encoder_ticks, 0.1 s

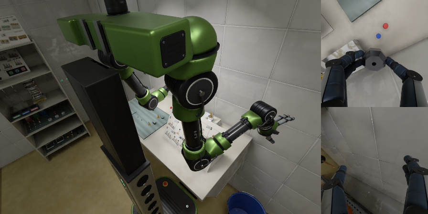R joints 24 -1 120 -6 -99 -5, 539 -436 294, 78 -37 -50, 51 -9 86, 126, tips 0 -75 146, 12 74 147, -12 74 147. L joints 5 15 86 -30 -75 -130, 601 314 166, 0 -1 -100, 60 80 0, 47, tips 0 32 145, 12 -32 146, -12 -32 146. Torso joints 770. Base. Camera -224 -471 939, 48 63 -61, 73 -67 -12
2316,2032,3416,1983,923,1987,126,0,-75,146,12,74,147,-12,74,147,2100,2221,3029,1709,1198,568,47,0,32,145,12,-32,146,-12,-32,146,770,0,0,2048

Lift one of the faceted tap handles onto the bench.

2316,2032,3416,1983,923,1988,126,0,-75,146,12,74,147,-12,74,147,2183,2252,2937,1700,1253,593,32,0,21,143,12,-22,145,-12,-23,145,770,0,0,2048
